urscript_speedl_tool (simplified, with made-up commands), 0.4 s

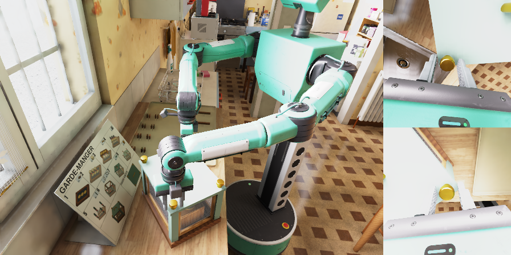R -1 622 786, -1 100 -1, -4 1 100, 39. L -34 617 482, 0 100 0, 96 0 27, 39. Base. Camera 837, 2 56 83, 100 -4 0

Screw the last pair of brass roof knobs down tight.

right: speedl(in_tool([-0.001, -0.001, 0.001, 0.00, 0.00, -2.20]), a=5)
right: rq_move(164)
left: speedl(in_tool([-0.001, 0.000, 0.001, 0.00, 0.00, -2.19]), a=5)
left: rq_move(164)
set_base([0.000, 0.000, 0.000])
